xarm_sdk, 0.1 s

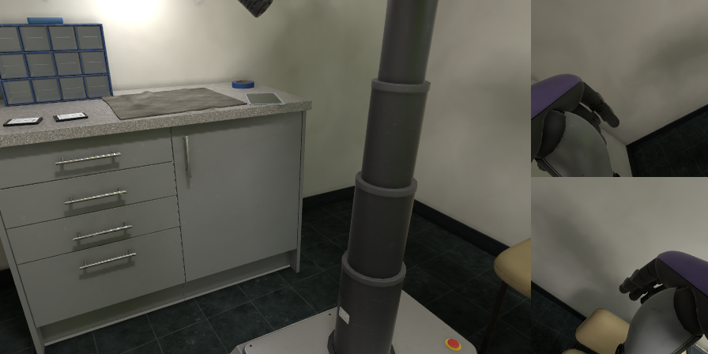R 658 83 1328, 0 0 -100, 100 0 0, 168, tips 26 -18 216, 37 182 218, 7 183 219, -22 184 213, -49 181 180. L 526 735 1333, 4 -1 -100, -99 -12 -4, 83, tips 26 -7 218, 26 -157 219, 11 -76 130, -17 -70 116, -37 -68 105. Camera -663 -636 1231, 43 82 -39, 89 -46 0
right.set_servo_cartesian([658.4, 82.6, 1328.0, -179.8, 0.0, 90.0])
right.set_gripper_position(850)
right.move_thumb(26.2, -18.5, 216.2)
right.move_index(36.9, 182.4, 218.3)
right.move_middle(6.9, 183.1, 219.3)
right.move_ring(-21.9, 183.8, 212.8)
right.move_little(-49.1, 180.7, 180.0)
left.set_servo_cartesian([526.4, 734.7, 1333.3, -177.7, -0.7, -82.9])
left.set_gripper_position(422)
left.move_thumb(25.9, -7.3, 217.5)
left.move_index(26.1, -157.3, 219.1)
left.move_middle(10.7, -76.4, 130.1)
left.move_ring(-17.1, -70.3, 115.9)
left.move_little(-37.4, -68.4, 104.5)

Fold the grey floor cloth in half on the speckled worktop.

right.set_servo_cartesian([657.9, 83.1, 1328.4, -180.0, 0.0, 90.0])
left.set_servo_cartesian([488.3, 756.2, 1301.2, -180.1, 0.2, -80.3])
left.set_gripper_position(391)
left.move_thumb(25.9, -13.3, 218.5)
left.move_index(26.1, -149.3, 220.1)
left.move_middle(10.7, -76.4, 127.1)
left.move_ring(-17.1, -70.3, 113.8)
left.move_little(-36.4, -68.4, 102.5)
